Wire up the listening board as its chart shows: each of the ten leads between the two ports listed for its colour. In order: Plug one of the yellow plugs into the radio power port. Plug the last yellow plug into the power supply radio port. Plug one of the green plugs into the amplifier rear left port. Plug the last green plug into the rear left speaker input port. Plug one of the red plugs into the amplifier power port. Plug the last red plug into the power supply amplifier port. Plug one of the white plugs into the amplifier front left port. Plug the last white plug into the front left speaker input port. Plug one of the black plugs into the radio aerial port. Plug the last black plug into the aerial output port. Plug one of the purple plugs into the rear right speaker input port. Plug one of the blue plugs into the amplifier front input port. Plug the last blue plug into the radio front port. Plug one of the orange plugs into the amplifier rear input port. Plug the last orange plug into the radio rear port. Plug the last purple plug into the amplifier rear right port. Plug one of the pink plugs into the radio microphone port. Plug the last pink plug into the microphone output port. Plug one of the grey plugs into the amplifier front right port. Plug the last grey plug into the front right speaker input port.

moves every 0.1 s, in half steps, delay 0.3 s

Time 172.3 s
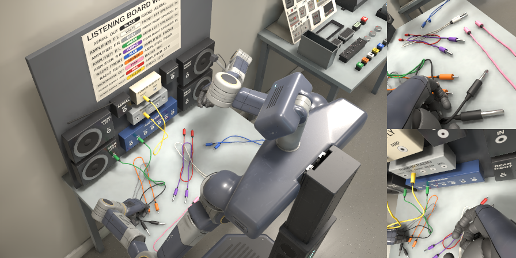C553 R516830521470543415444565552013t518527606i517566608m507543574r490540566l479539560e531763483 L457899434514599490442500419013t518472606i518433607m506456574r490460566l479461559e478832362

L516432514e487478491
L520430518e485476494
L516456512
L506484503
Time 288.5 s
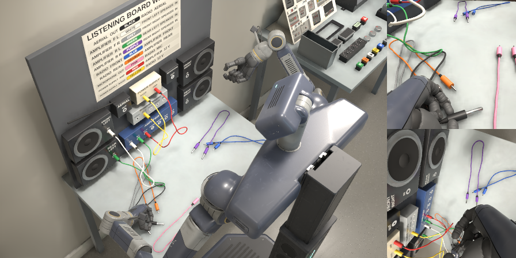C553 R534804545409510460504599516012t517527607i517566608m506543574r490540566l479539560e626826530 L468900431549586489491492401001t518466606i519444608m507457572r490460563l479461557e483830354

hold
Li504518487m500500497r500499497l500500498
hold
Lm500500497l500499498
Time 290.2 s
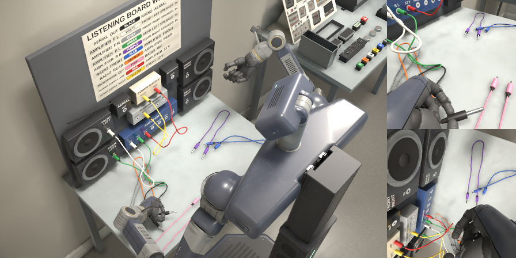C553 R534804545409510460504599516012t517527607i517566608m506543574r490540566l479539560e626826530 L482886437561579501521485403002t517466607i518444609m507455562r490457556l478458551e491828344

L529470525494466487500i501510494r500499500
L527466527494466485500
L523466525494466485500t501490495i501511493
L517462524494466487500t502488494i503512492e485474492
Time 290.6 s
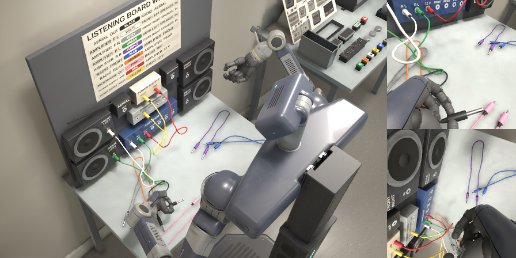C553 R534804545409510460504599516012t517527607i517566608m506543574r490540566l479539560e626826530 L489881442567573513540479411002t517466607i520444609m507455563r490457556l478458551e494827341

L513458525494466487500t502489495i502512493e475466493
L511458523494466487500t501491496i501510494e484480498
L507456521494466487500
L504454520494466487500
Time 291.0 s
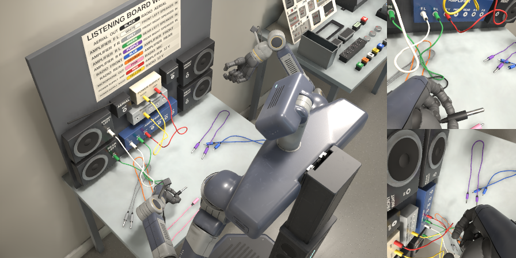C553 R534804545409510460504599516012t517527607i517566608m506543574r490540566l479539560e626826530 L493873449569567527559470425002t517466607i518444609m507455563r490457556l478458551e494825339

L502458518494468487500t501490495i502511493
L501474512497478490500t502488494i503512492
Lt502486493i503514491
Lt502487493i503513491
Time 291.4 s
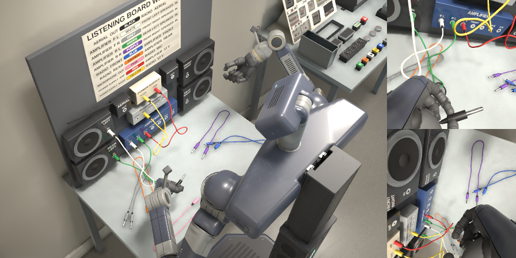C553 R534804545409510460504599516012t517527607i517566608m506543574r490540566l479539560e626826530 L494863454567562542572461443002t517466607i518444609m507455563r490457556l478458551e492822339

L500500498t501491495i502510494m500500499
hold
hold
hold
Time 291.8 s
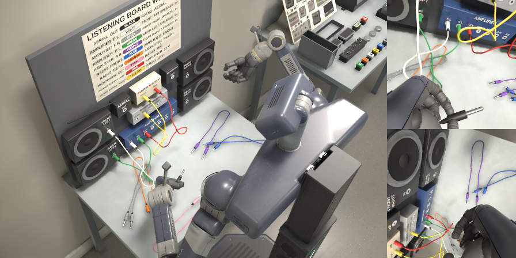C553 R534804545409510460504599516012t517527607i517566608m506543574r490540566l479539560e626826530 L494861456566560545575458449002t517466607i518444609m507455563r490457556l478458551e492824340

hold
L497480504497486494500
L493462511495472489500
L494454515494466487500
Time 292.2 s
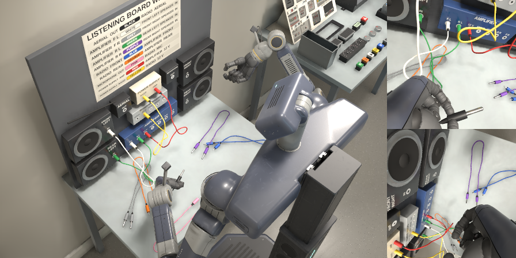C553 R534804545409510460504599516012t517527607i517566608m506543574r490540566l479539560e626826530 L494861456566560545575458448002t517466607i518444609m507455562r490457556l478458551e492824340

L492454517494466487500m500500501
L490454517494466487500t501490495i502511493
L490454517494466487500t502488494i503512492
L490456517494466487500t502486493i503514491
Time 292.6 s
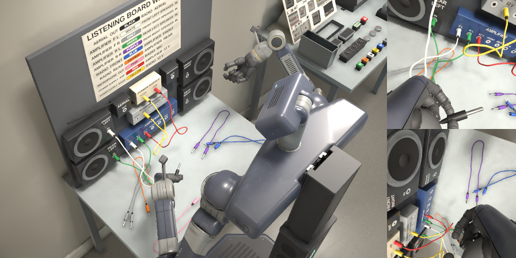C553 R534804545409510460504599516012t517527607i517566608m506543574r490540566l479539560e626826530 L492853459560557556580450466002t517466607i518444609m507455562r490457556l478458551e491826343

L488458520494466487500t502484491i504516489
L486458522494466487500t502483490i504517488e444490557
L485460522494466485500t502481489i504519487e443482561
L483462524494466485500e445478563
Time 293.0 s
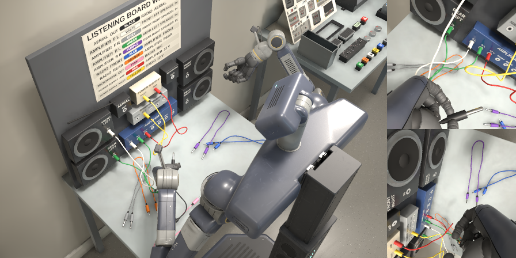C553 R534804545409510460504599516012t517527607i517566608m506543574r490540566l479539560e626826530 L489843463550554568580441489002t517466607i518444609m507455563r490457556l478458551e484829351

L481464526494466487500e450476566
L479466527494466487500t502483490i503517488e454472568
L477468527494464487500t502484491i503516489e457470566
L473472529494464487500t502487493i503514491m500500499e463468565
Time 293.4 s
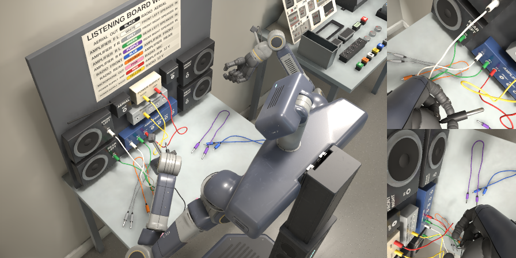C553 R534804545409510460504599516012t517527607i517566608m506543574r490540566l479539560e626826530 L484835469537553576573432512001t517466607i519445609m507455563r490457556l478458551e472826364

L472478532494466487500t502488494i502513492r500500499
L470482532494466487500t501490495i502510493
L468486534496468486500
L457490545497476490500i502510494
